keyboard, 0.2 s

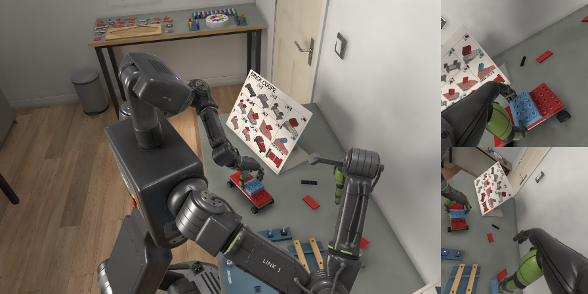R 298 737 623, -1 100 0, 28 0 96, 92, tips 15 -6 124, 24 99 125, 6 102 125, -10 40 66, -22 39 60. L 70 987 866, 2 100 -1, -84 1 -54, 59, tips 16 -6 124, 24 -80 125, 6 -80 125, -10 -43 56, -22 -41 51. Base. Camera 1061, -3 68 74, 100 5 0

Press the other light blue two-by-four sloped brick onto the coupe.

R> d16 f38 s10 q6 x2 middle 0 -2 1 L> r5 w2 z6 thumb 0 10 -1 index 0 -7 0 middle 0 -6 0
